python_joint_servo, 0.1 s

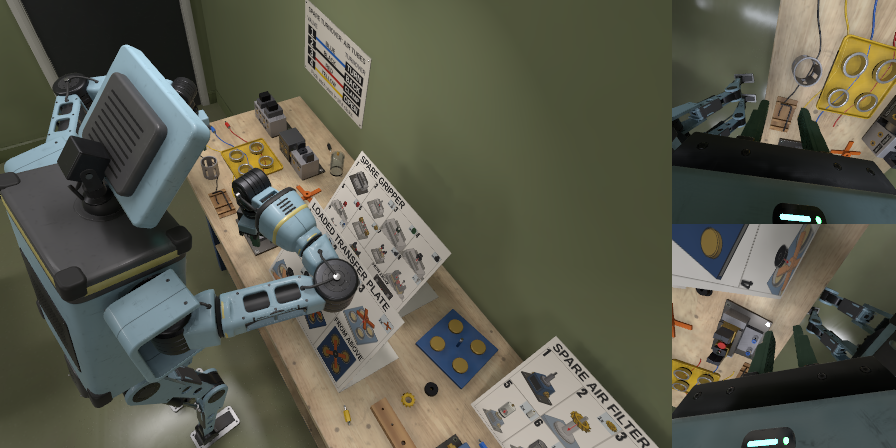R joints 102 31 -79 124 -86 99 153, 339 -92 180, 1 1 -100, -86 -51 -2, 26. L joints 106 66 -85 117 94 -96 -51, 401 325 172, 1 -1 -100, 98 -21 1, 41. Torso joints 494. Base. Camera -39 -719 1170, 45 42 -79, 73 -68 6
right.servo_j([1.787, 0.540, -1.381, 2.166, -1.493, 1.721, 2.669])
right.gripper.move(0.026)
left.servo_j([1.842, 1.160, -1.478, 2.047, 1.642, -1.669, -0.892])
left.gripper.move(0.041)
torso.move(0.494)
base.move(0.000, 0.000, 0.000)

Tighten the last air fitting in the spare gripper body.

right.servo_j([1.836, 0.595, -1.373, 2.206, -1.431, 1.724, 2.663])
left.servo_j([1.845, 1.161, -1.476, 2.049, 1.643, -1.672, -0.892])
